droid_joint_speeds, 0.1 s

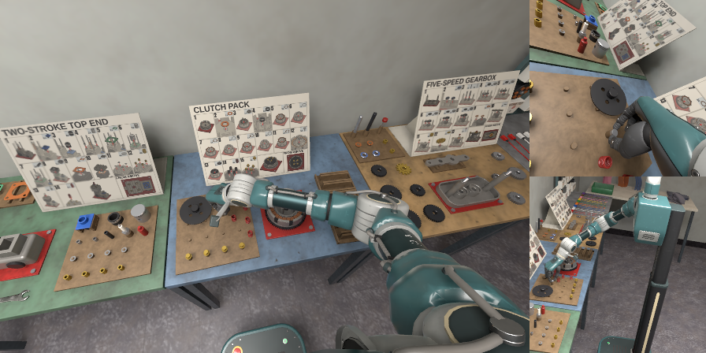R joints 45 25 -76 88 36 -47 22, 519 60 841, 1 -1 -100, 70 72 0, 3, tips 15 33 124, 16 59 125, 7 44 73, -10 41 64, -21 39 58. Torso joints 815. Base. Head -11 53. Camera 127 -17 1528, 59 -11 -80, -19 -98 0

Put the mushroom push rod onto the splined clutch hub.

[0.12, 0.11, 0.05, 0.26, 0.15, -0.19, -0.03, 1.00, 0.000, 0.000, 0.000, 0.000, 0.000, 0.000, 0.000, 0.001, -0.015, 0.000, 0.000, -0.014, 0.010, 0.000, -0.015, 0.000, 0.000, 0.000, 0.00, 0.00, 0.00]
